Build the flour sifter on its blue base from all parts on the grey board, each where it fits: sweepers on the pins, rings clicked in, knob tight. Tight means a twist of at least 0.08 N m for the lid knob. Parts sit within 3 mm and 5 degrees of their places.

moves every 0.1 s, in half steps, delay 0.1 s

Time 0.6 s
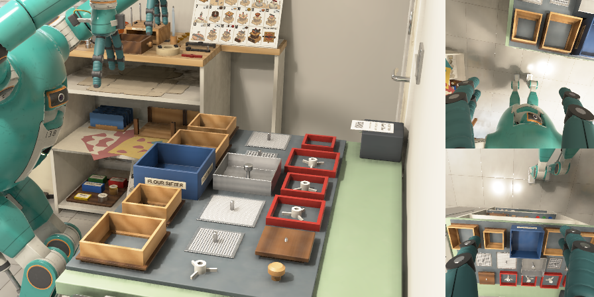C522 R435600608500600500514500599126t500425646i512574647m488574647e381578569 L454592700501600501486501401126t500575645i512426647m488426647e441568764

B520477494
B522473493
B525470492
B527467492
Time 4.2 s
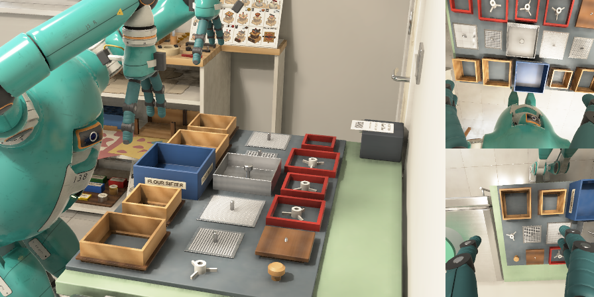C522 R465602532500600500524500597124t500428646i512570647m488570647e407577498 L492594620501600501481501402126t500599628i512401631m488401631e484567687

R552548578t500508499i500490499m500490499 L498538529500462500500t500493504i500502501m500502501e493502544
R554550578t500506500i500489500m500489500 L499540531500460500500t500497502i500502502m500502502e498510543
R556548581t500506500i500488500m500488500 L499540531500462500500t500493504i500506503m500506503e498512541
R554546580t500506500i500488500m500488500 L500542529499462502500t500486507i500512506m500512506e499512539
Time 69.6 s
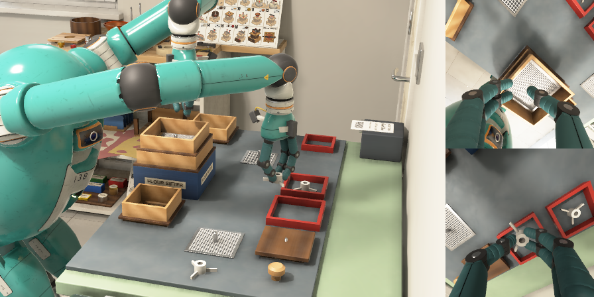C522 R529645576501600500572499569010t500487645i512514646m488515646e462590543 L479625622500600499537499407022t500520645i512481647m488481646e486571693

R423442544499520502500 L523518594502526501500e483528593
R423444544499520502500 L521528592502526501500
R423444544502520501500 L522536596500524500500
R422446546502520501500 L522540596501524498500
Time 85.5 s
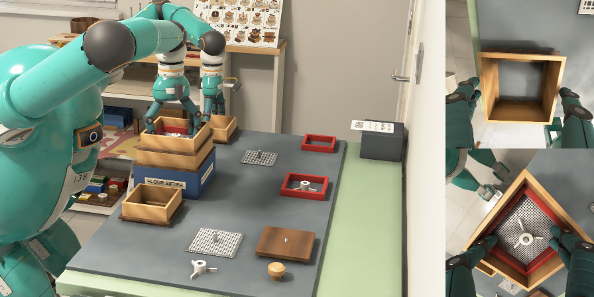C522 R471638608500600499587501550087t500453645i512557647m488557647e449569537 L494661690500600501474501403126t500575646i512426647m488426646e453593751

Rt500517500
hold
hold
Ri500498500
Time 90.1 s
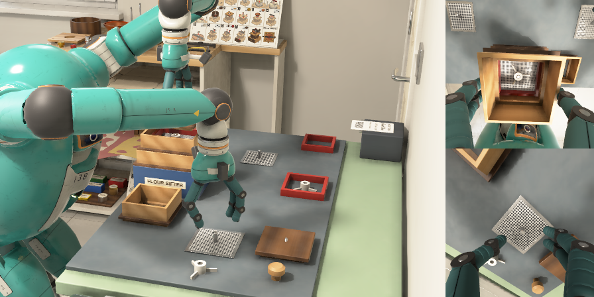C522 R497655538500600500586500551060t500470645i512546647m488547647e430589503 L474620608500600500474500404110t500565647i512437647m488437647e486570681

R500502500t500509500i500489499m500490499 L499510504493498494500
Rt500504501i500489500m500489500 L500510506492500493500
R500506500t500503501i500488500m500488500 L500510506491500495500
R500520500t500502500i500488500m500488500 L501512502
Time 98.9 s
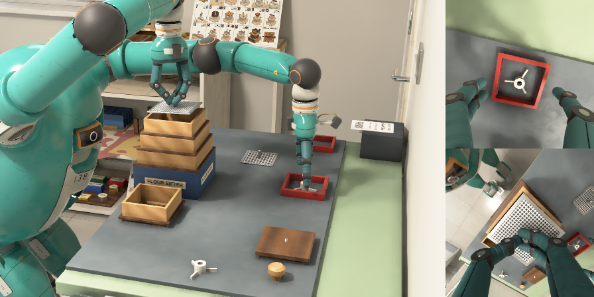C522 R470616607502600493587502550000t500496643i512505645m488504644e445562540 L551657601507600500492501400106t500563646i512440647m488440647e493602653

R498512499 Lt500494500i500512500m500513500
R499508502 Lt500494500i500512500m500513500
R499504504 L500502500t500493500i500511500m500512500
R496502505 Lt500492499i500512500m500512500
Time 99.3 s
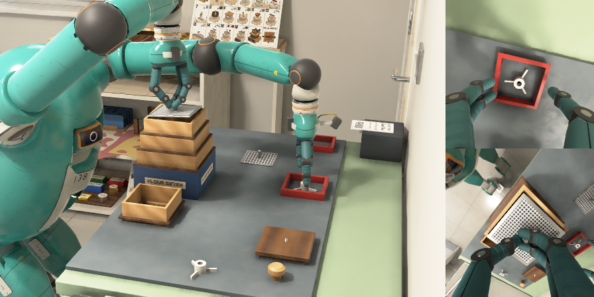C522 R470618607503600491587502550000t500496643i512505645m488504644e445562541 L551657601507600500492501400083t500555646i512453647m488455646e493602653

R496502505501500502500 Lt500491499i500512500m500512500
R500506500507500504500 Lt500491500i500512500m500512500
R503510497512500508500 L500502500t500490500i500512500m500512500
R502510494512500508500 Lt500490500i500511500m500506500
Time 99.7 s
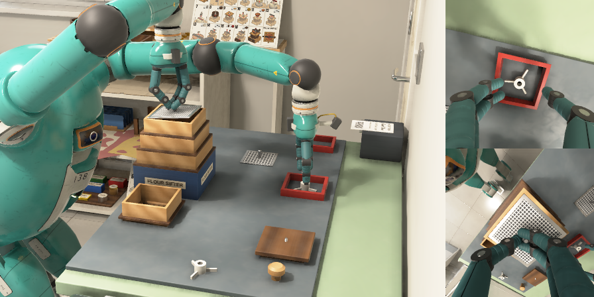C522 R470619608501600495587502550000t500496643i512505645m488504644e446563540 L551657601507600500492501400059t500544645i512467647m488469647e493602653

R504510495509500505500 L500504500t500488500i500505500m500505500
R501518496506498502500 L500516500t500488500i500504500m500504500
R501528498 L500530500t500488500m500503500
R501534498 L501536498t500496499i500506499m500505499
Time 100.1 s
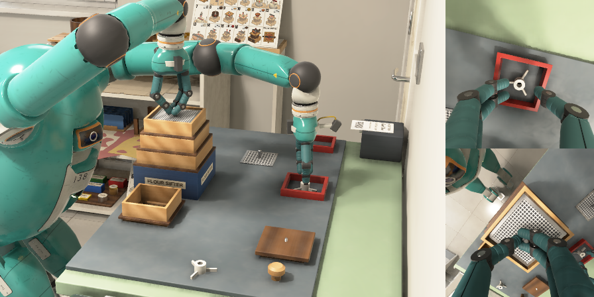C522 R470622607498600501586502551000t500496643i512505645m488504644e447566536 L551660601507600500492501400037t500530645i512475647m488476646e493603653

R500534500 L502532499t500498500i500501500m500501500
R500526500 L501520498t500495499i500504499m500503499
R500516500 Lt500487497i500508498m500508498
R500508500 Lt500499500i500501500m500501500
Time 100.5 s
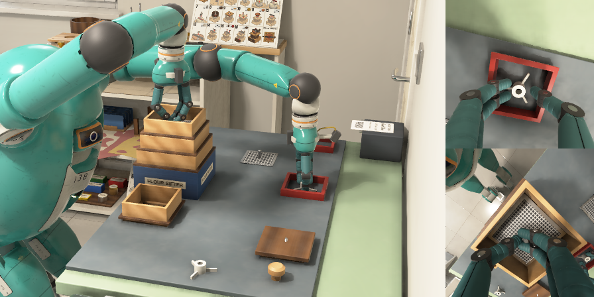C522 R470628607498600501586502551000t500496643i512505645m488504644e448569535 L551665601507600500492501400027t500524645i512479646m488479646e494606653

Lt500503501i500496501m500496501
Lt500505502
hold
Rt500490503i500511502m500498499
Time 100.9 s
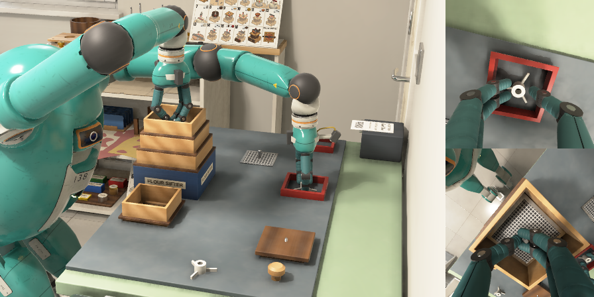C522 R470629607498600501586502551000t500496643i512505645m488504644e449569535 L551665601507600500492501400029t500524645i512478647m488478646e494606653

Rt500489502i500510501
Ri500510501
Ri500510500m500498498
Ri500510500m500497497
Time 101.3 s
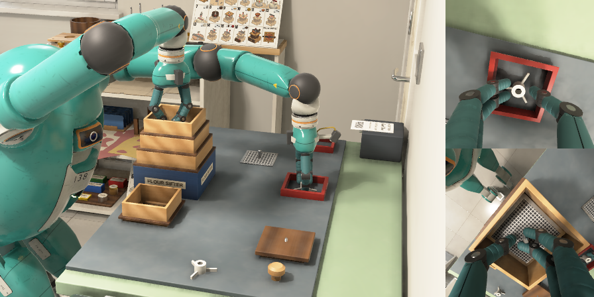C522 R470629607498600501586502551006t500485645i512515646m488503644e449569535 L551665601507600500492501400029t500524646i512477647m488477646e494606653

Ri500506501
Ri500501501
Ri500498501m500501501
hold
Rm500502502
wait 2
Rt500495501i500499500m500517504 Lt500495500i500505500m500504500
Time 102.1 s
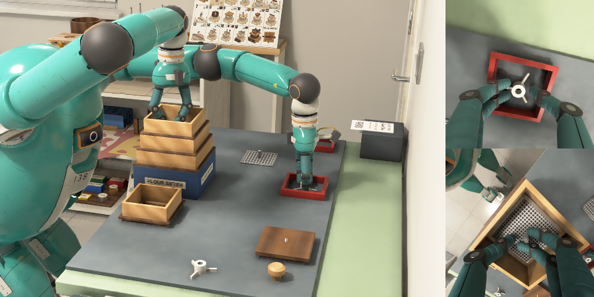C522 R470629607498600501586502551009t500485645i512520647m488502643e449569535 L551665601507600500492501400029t500524646i512477647m488477646e494606653

hold
Rt500496500 Lt500495500i500505500m500504500
Lt500495500i500505500m500504500
Rm500502500 Lt500495500i500505500m500504500
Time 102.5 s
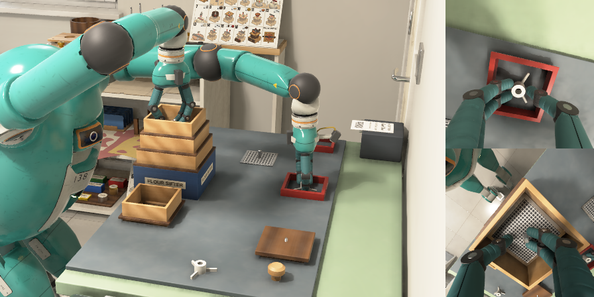C522 R470629607498600501586502551021t500480646i512519647m488518647e449569535 L551665601507600500492501400020t500519646i512482647m488481646e494606653

Lt500495500i500505500m500504500
Lt500495500i500505500m500504500
Lt500499499i500501499m500501500
Lt500494497i500505498m500504499
Lt500488495i500509496m500508497
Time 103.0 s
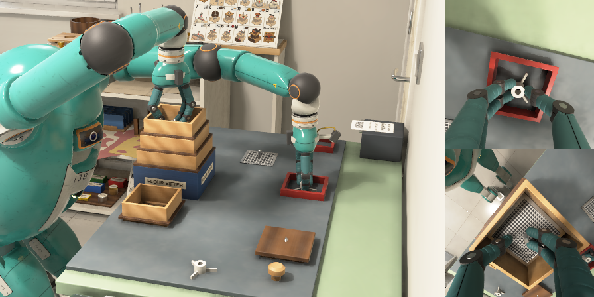C522 R470629607498600501586502551022t500480645i512519647m488519647e449569535 L551665601507600500492501400013t500515646i512486647m488484647e494606653

Lt500485493i500512495m500511495
hold
R500490500e494490505 L500488500t500486494m500511496
R500470500 L500468500
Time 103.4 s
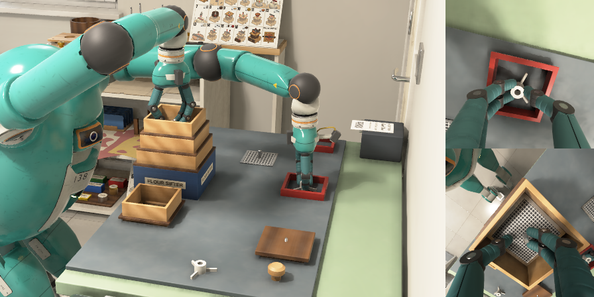C522 R470629607498600501586502551022t500480645i512519647m488519647e449569535 L551665601507600500492501400010t500513645i512487646m488485646e494606653

R499448498 L494450500501498498500
R498434493500496500500 L481442501500496500500
R495442480500488500500 L462438503500488500500
R491468460500476500500 L438432505500480500500
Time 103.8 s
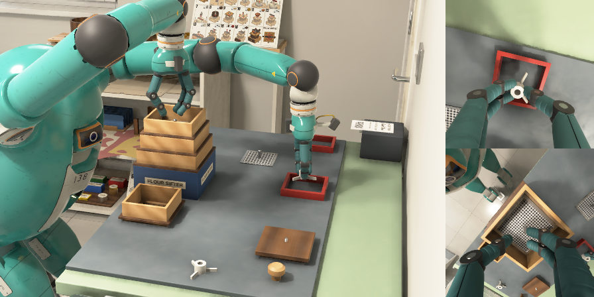C522 R470619606498600501586501552022t500480645i512519647m488519647e446566535 L549656601507600500493501400010t500513645i512487646m488485646e494601655

R487492444498468499500e476508453 L423430507500474500500
R487500438498464499500e475512451 L415428506499472502500
R488500440500464500500e473516450 L412428508501472502500
R488500440500464500500 L414428508501472502500
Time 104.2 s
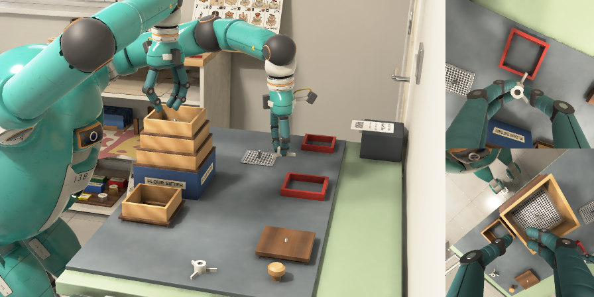C522 R468615596498600500573501569022t500480645i512519647m488519647e441567527 L534642602508600501511500401010t500513645i512487646m488485646e494589667

R486506440499466498500 L415430506499474502500e482446526
R486518440499464498500 L415426506499474502500e477442522
R487542444500466500500 L415428506501472502500
R489570453500472500500 L415430506501470502500
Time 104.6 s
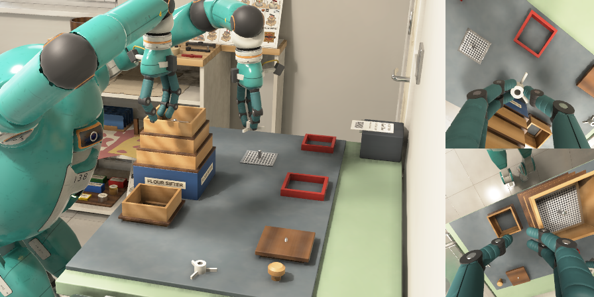C522 R465617583500600500552500585022t500480645i512519647m488519647e434572516 L516626604508600503530500405010t500513645i512487646m488485646e490577673

R491590460500476500500 L412442508499470502500
R492598464498478499500 L404462509499472502500
R492594469498482499500 L399486510501470502500
R493586473500484500500e484536475 L395500509501466502500e478468510
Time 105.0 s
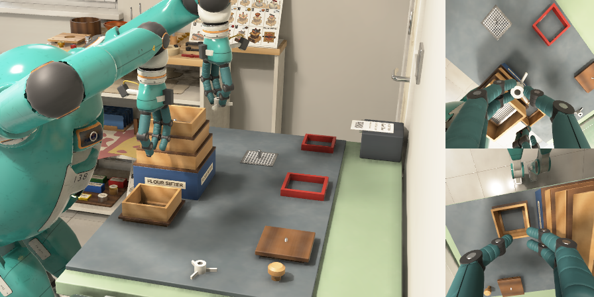C522 R463635574500600500534500594022t500480645i512519647m488519647e431582506 L497614606507600504550500413010t500513645i512487646m488485646e485568677

R494564479500488500500 L404516508501468502500e479472506
R495536488500492500500 L421528506499474502500
R499516496 L448530506499484502500
L478524504499492502500
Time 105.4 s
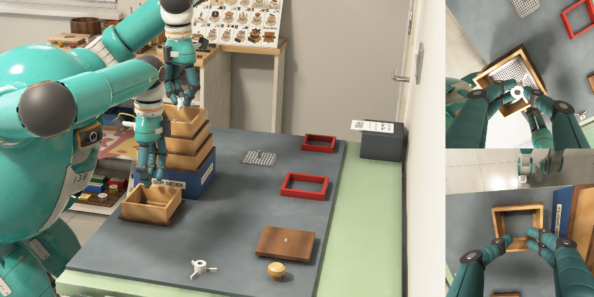C522 R462648569500600500526500597022t500480645i512519647m488519647e429588502 L477617608506600505568500426010t500513645i512487646m488485646e481562678

R501502498 L496514501
hold
L501502498
hold
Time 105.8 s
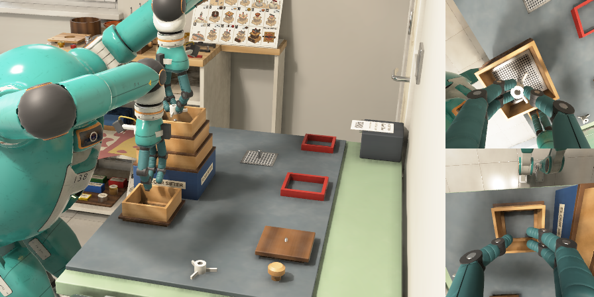C522 R462649569500600500525500597022t500480645i512519647m488519647e428588502 L474620608505600505570500429010t500513645i512487646m488485646e481563679

hold
hold
L502506501501506502500
L502512501501512504500
L502516501501512504500
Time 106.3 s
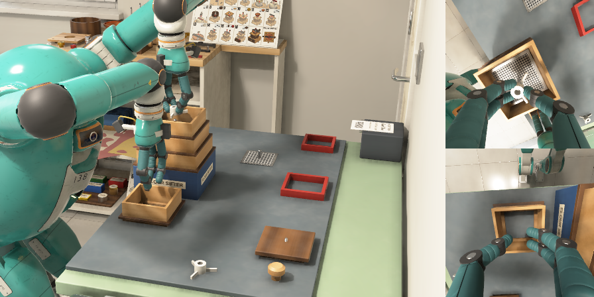C522 R462649569500600500525500597022t500480645i512519647m488519647e428588502 L474621608504600506568502427010t500513645i512487646m488485646e482563678

L502514501501510504500
L502510501
L502510501
L500510500
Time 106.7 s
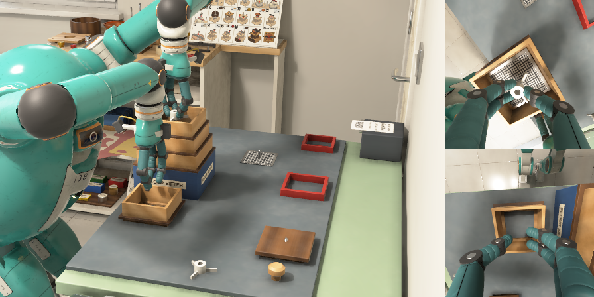C522 R462649569500600500525500597022t500480645i512519647m488519647e428588502 L474624608501600506564504423010t500513645i512487646m488485646e484566678

L500510500
L500514500
L502520501
L502520501
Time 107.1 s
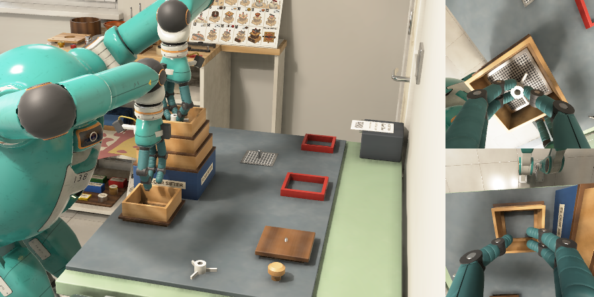C522 R462649569500600500525500597022t500480645i512519647m488519647e428588502 L474627608502600506564504423010t500513645i512487646m488485646e484567678

L500518500
L500510500t500487495m500512496
hold
hold
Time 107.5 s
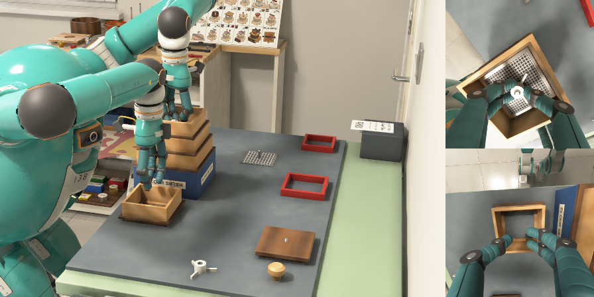C522 R462649569500600500525500597022t500480645i512519647m488519647e428588502 L474630608502600506564504423010t500513645i512487646m488485646e485568678

Lt500493498i500506498m500506498
Lt500500499i500501500m500500499
Lt500501500i500498500m500498500
Lt500502500i500497500m500497500
Lt500503500i500497500m500497500
hold
Lt500502500i500498500
Lt500502500m500501500
Lt500502500m500501500
L500498500i500499500
L500488500t500501500
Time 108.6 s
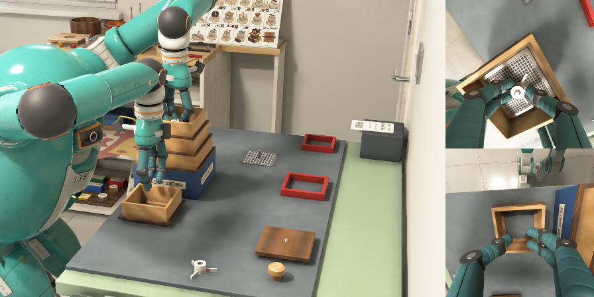C522 R462649569500600500525500597022t500480645i512519647m488519647e428588502 L474630608501600506564504423020t500519645i512482647m488481646e485568678

L500470500
L504452499m500499500
L511436499500502500500
L535444495501502498500e488482497
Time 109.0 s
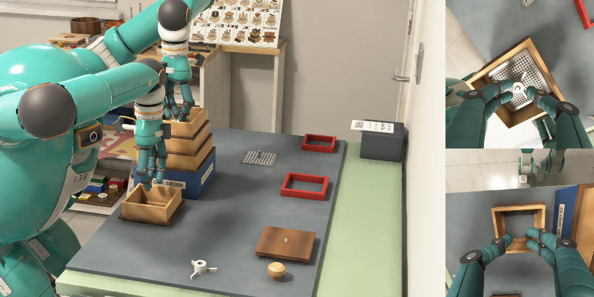C522 R462649569500600500525500597022t500480645i512519647m488519647e428588502 L475624608502600506564504423021t500520645i512481647m488482646e484566678

L571470492501504496500e498498491
L596494491501506496500
L605502489501508496500
L601512488501506496500
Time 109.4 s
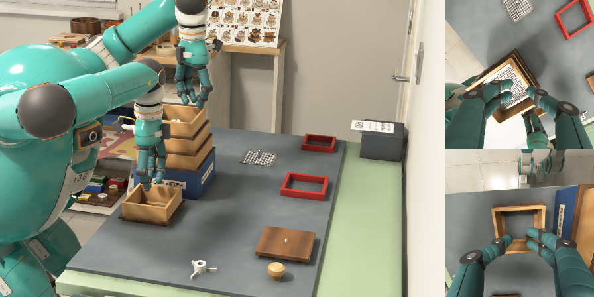C522 R462649569500600500525500597022t500480645i512519647m488519647e428588502 L488616607503600506562503421021t500520645i512481647m488481646e484566677

L593534489502506494500
L588554490502506494500
L586562492501504496500
L584564491501504496500
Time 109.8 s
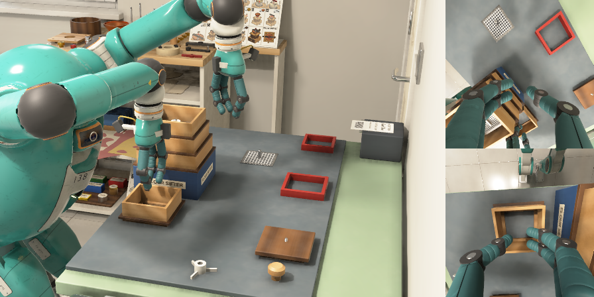C522 R462649569500600500525500597022t500480645i512519647m488519647e428588502 L508623604506600507558503418021t500520645i512481647m488481646e488573672

L581564492500506494500
L582564490500506494500
L584564491e509540463
L582564490501504496500
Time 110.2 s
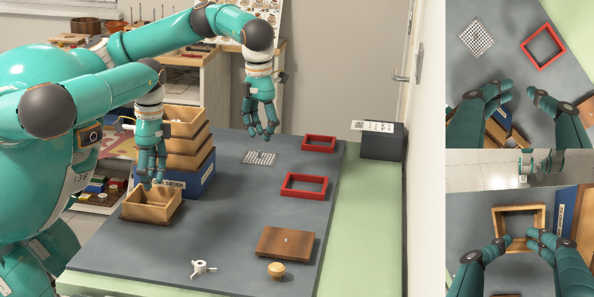C522 R462649569500600500525500597022t500480645i512519647m488519647e428588502 L526636603508599508555502416021t500520645i512481647m488481646e492583666

L582562490499506496500
L578560491499506496500
L573556494501504496500
L554542495501502496500
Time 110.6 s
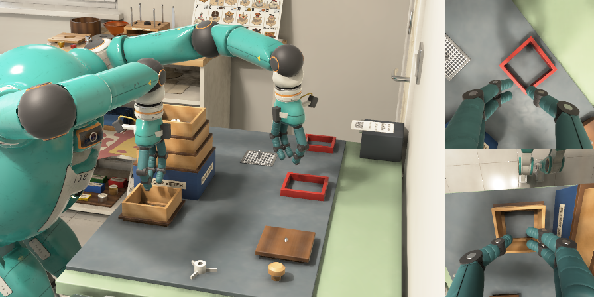C522 R462649569500600500525500597022t500480645i512519647m488519647e428588502 L544649601510599508552501415021t500520645i512481647m488481646e492594656

L530524496
L513508498499502498500
L505504497
hold
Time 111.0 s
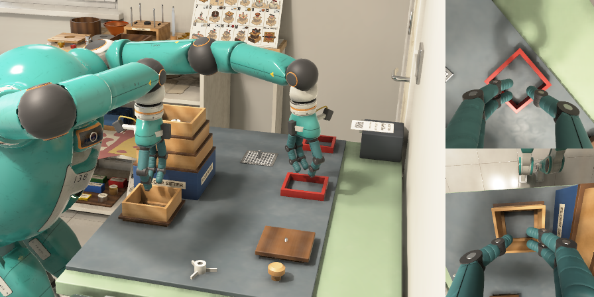C522 R462649569500600500525500597022t500480645i512519647m488519647e428588502 L551656600511599508551501414021t500520645i512481647m488481646e491601647

hold
hold
hold
L502518501t500509500i500491500m500492500
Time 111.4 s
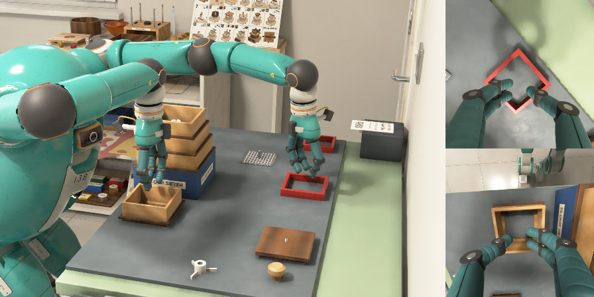C522 R462649569500600500525500597022t500480645i512519647m488519647e428588502 L552656600512599508550501414021t500520645i512481647m488481646e491601647

L502536501t500516500i500484500m500485500
L502546501
L502538499501500498500
L501524498
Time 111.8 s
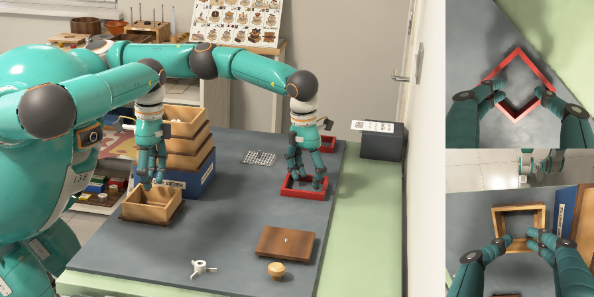C522 R462649569500600500525500597022t500480645i512519647m488519647e428588502 L552663600512599508550501414049t500534645i512467647m488468646e491604647

L498508499
hold
hold
L502500501
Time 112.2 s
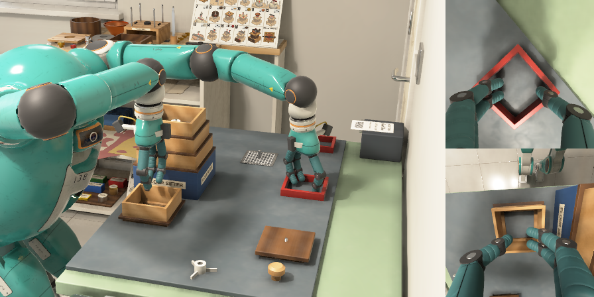C522 R462649569500600500525500597022t500480645i512519647m488519647e428588502 L552665600513599508550501414052t500536645i512465647m488466646e492605648

hold
hold
Lt500510500i500489500m500490500
Lt500520500i500484500m500483500
hold
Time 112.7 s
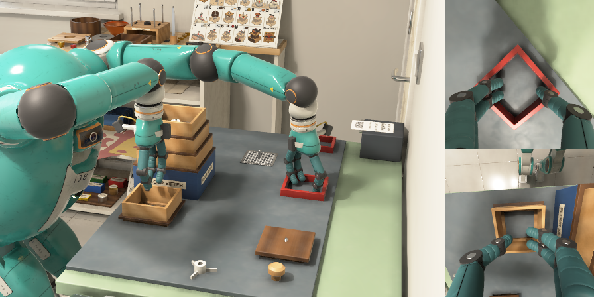C522 R462649569500600500525500597022t500480645i512519647m488519647e428588502 L552665600512599508550501414057t500538645i512463647m488464646e492605648

Lt500520498i500485499m500482499
Lt500525496i500480498m500480498
hold
hold
Lm500480498
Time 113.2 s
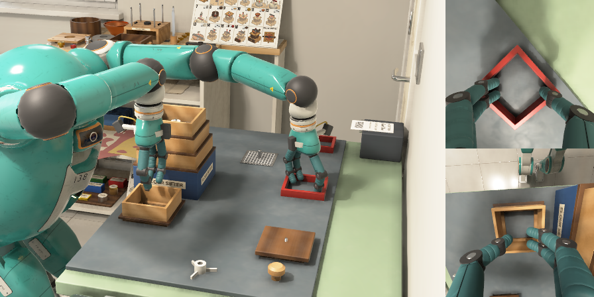C522 R462649569500600500525500597022t500480645i512519647m488519647e428588502 L552665600512599508550501414064t500541645i512459647m488459647e492605648

hold
hold
L498482499
L492462500
L479444500
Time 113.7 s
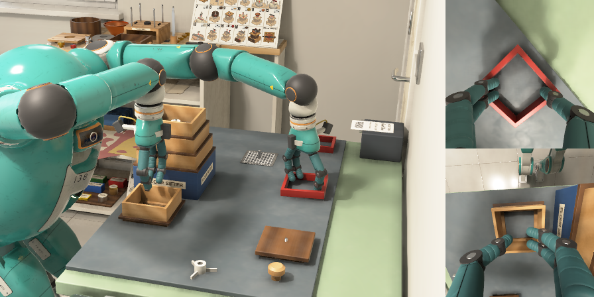C522 R462649569500600500525500597022t500480645i512519647m488519647e428588502 L552663600512599508550501414067t500542644i512459647m488457646e492605648

L462438503
L444430505499500502500
L431428507
L425426507
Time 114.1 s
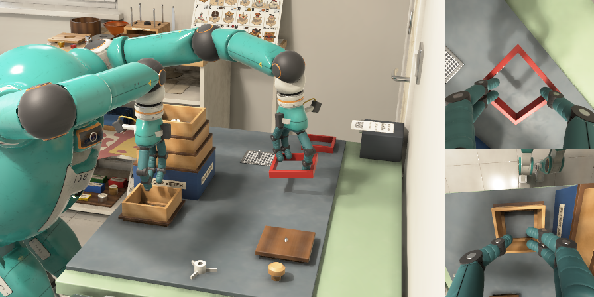C522 R462649569500600500525500597022t500480645i512519647m488519647e428588502 L542649601512599508550501414067t500543644i512459647m488456646e493594656

L425426507499500502500
L425424507499500504500
L425426507
L426426505
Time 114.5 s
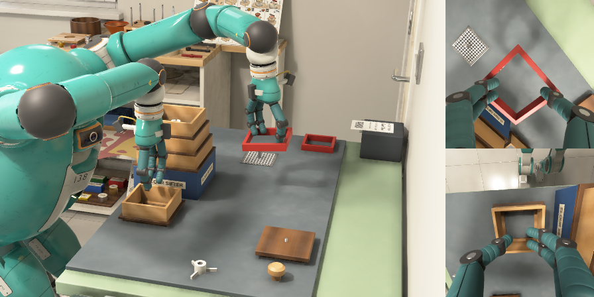C522 R462649569500600500525500597022t500480645i512519647m488519647e428588502 L526633602512599507550500414068t500543644i512459647m488456646e491582666

L426426505
L425426507499500504500e476450518
L425432507
L416450509
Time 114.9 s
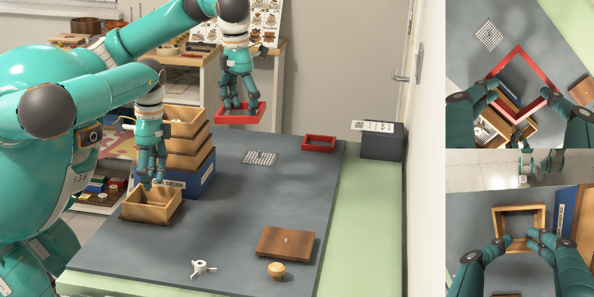C522 R462649569500600500525500597022t500480645i512519647m488519647e428588502 L510617604511599506551500414068t500543644i512459647m488456646e487572671

R500500500 L408472509
L402492509501500504500
L400504508
L405510510e488482513
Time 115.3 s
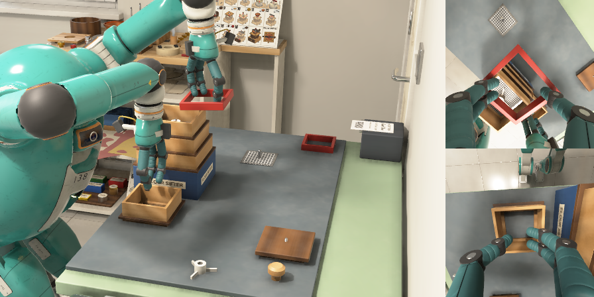C522 R462649569500600500525500597022t500480645i512519647m488519647e428588502 L490613606510599506550501414068t500543644i512459647m488456646e483565675

L419510508499500502500e486482511
L446508505e492488506
L474504503
L489500501
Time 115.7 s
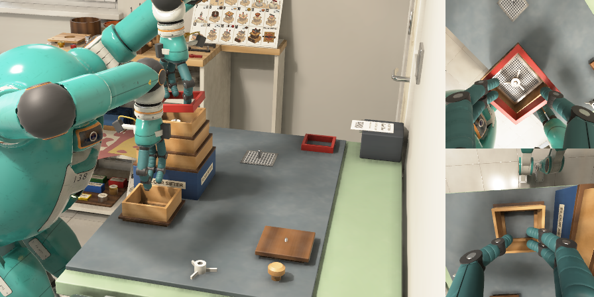C522 R462649569500600500525500597022t500480645i512519647m488519647e428588502 L475614607509599506551500414068t500543644i512459647m488456646e481562677

L496502499499500502500
hold
hold
hold
Rt500492500i500508500m500508500 L502506501494502505500
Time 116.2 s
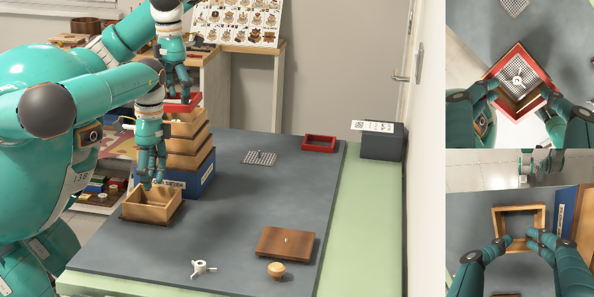C522 R462649569500600500525500597022t500480645i512519647m488519647e428588502 L474615607509599506551501414068t500543644i512459647m488456646e481561677

R500502500t500483500i500517500m500517500 L501510502490502507500
Rt500477500i500524500m500524500 L501512504487502509500
R500504500t500474500i500526500m500526500 L501512502490502507500
Rt500476500i500527500m500527500 L500514500494502505500
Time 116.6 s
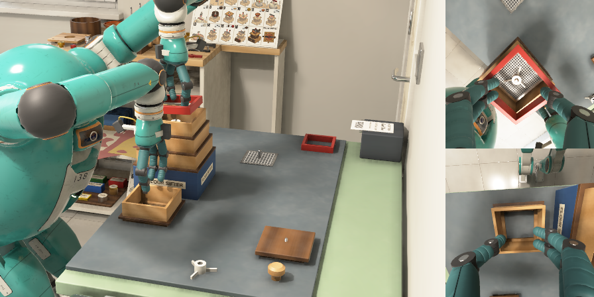C522 R462649569500600500525500597052t500464646i512534647m488534647e428588502 L474616607504600499550497413068t500543644i512459647m488456646e483564681

R500504500t500478500i500524499m500525499 L500512500
R500512500i500516499 L499508502
R500524500t500489499m500508499 L498504506
R501534498501498498500 L496502505
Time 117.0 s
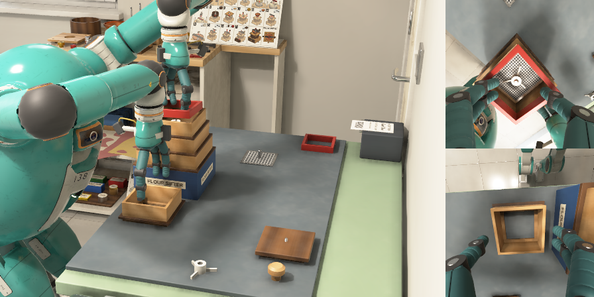C522 R462651569500600500525500597110t500437646i512564647m488564647e429589502 L474619608502600497549496413068t500543644i512459647m488456646e484566683

R501536498 L497502503501500502500
R501532498t500499500i500501500 L498504499505500504500
R500524500t500501500 L501506498509500505500
R500516500t500501500 L501508496509500505500
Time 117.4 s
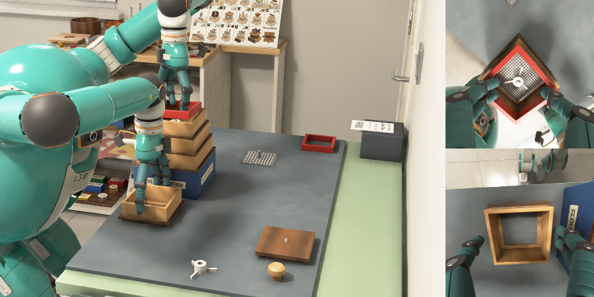C522 R463658569500600500525500597118t500431645i512566647m488566646e430592501 L474620608501600498549498413068t500543644i512459647m488456646e484566683

L503510497507500504500
L501518498
L500528500
L500530500
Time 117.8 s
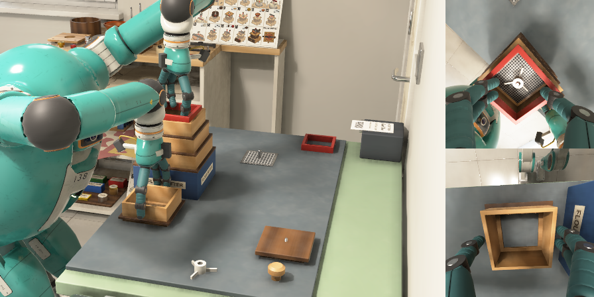C522 R463660569500600500525500597118t500432645i512567647m488566646e430593501 L474622608498600504549504413068t500543644i512459647m488456646e485567679

L500528500
L500518500
hold
hold
